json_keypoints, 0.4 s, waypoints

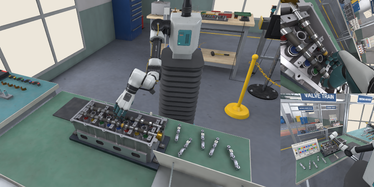R 609 -315 167, -18 -34 -92, 97 -20 -12, 49, tips 15 17 124, 20 79 125, 3 83 124, -12 77 121, -27 79 109. Base. Camera 1386 -72 853, -81 -15 -57, -17 99 -3
{"arm": {"points": [630.6, -274.5, 277.6, 575.3, -308.2, 170.9, 642.6, -322.2, 162.9], "thumb": [14.9, 16.9, 124.5], "index": [20.5, 78.8, 125.1], "middle": [2.6, 83.3, 124.3], "ring": [-12.4, 77.3, 121.3], "little": [-27.2, 79.3, 109.5]}, "base": [0.0, 0.0, 0.000]}

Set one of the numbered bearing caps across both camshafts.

{"arm": {"points": [630.0, -273.8, 311.7, 576.0, -307.3, 204.9, 639.3, -320.6, 196.8], "thumb": [14.6, 17.3, 124.7], "index": [20.5, 77.6, 125.2], "middle": [3.4, 77.3, 125.1], "ring": [-12.4, 77.1, 121.2], "little": [-27.2, 79.5, 109.5]}, "base": [0.0, 0.2, 0.000]}
